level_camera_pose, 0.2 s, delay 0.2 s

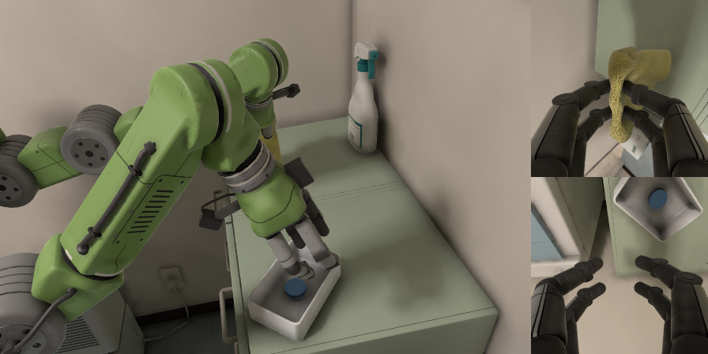R 19 393 367, 42 91 5, -12 0 99, 37, tips 18 -26 147, 18 26 147, -18 26 146, -18 -26 147. L -79 426 771, -16 76 63, 25 65 -72, 3, tips 18 8 145, 18 -12 146, -18 -10 146, -18 9 145. Camera 556, -7 59 80, 99 11 0
R505598342542591505488500599037t500500500i500500500m500500500r500500500 L480607443484576563525565428003t500500500i500500500m500500500r500500500

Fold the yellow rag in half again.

Ri500501500 L464610458478587544547549426000t500474484i500539473m500540472r500462474
